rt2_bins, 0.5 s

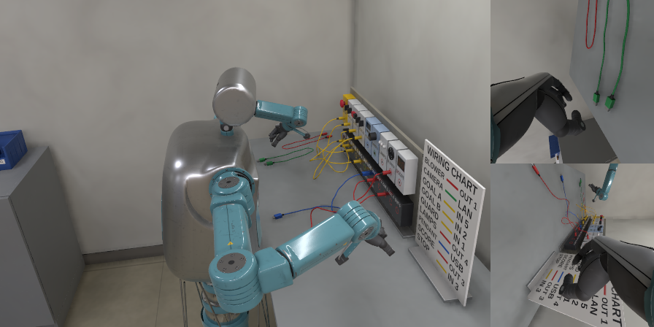R 441 -341 229, 67 1 -74, -1 100 0, 15, tips 17 26 106, 17 68 108, 6 43 74. L 276 634 105, -66 -1 -75, 1 -100 0, 15, tips 18 -26 106, 17 -68 107, 6 -43 74. Base. Camera 70 -1213 921, 4 90 -44, 99 -9 -9

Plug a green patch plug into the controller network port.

0 128 128 128 128 128 128 216 128 128 128 128 128 128 128 128 128 121 129 91 128 128 155 217 128 128 128 128 128 128 128 128 128 128 128 128
